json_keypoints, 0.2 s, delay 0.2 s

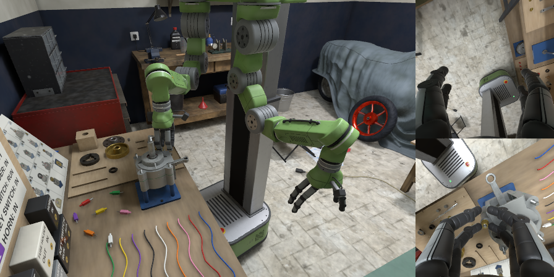R 418 133 164, 0 0 -100, 59 81 0, 9, tips 18 -12 147, 18 12 146, -18 14 147, -18 -13 147. L 114 573 70, 0 0 -100, 85 -53 0, 126, tips 18 74 147, 18 -74 147, -18 -74 147, -18 74 147. Base. Camera 693 832 645, -47 -71 -52, -83 55 -1
{"right": {"points": [417.9, 132.7, 284.4, 409.5, 121.0, 164.4, 426.4, 144.0, 164.4], "thumb": [18.2, -12.4, 146.6], "index": [18.4, 12.2, 146.2], "middle": [-18.4, 13.7, 147.3], "ring": [-18.4, -13.3, 146.6]}, "left": {"points": [113.6, 572.4, 189.9, 176.1, 534.4, 69.9, 51.8, 611.2, 69.8], "thumb": [18.4, 74.0, 146.6], "index": [18.4, -74.1, 146.5], "middle": [-18.4, -74.1, 146.5], "ring": [-18.4, 74.1, 146.5]}, "base": [0.0, 0.0, 0.000]}

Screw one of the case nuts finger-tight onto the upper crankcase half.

{"right": {"points": [416.9, 129.1, 282.4, 408.9, 112.6, 162.4, 424.4, 145.6, 162.4], "thumb": [18.2, -16.1, 146.6], "index": [18.4, 16.5, 146.3], "middle": [-18.4, 17.0, 146.2], "ring": [-18.4, -16.9, 146.6]}, "left": {"points": [113.9, 572.7, 190.0, 176.3, 534.5, 70.0, 52.0, 611.3, 69.9]}}
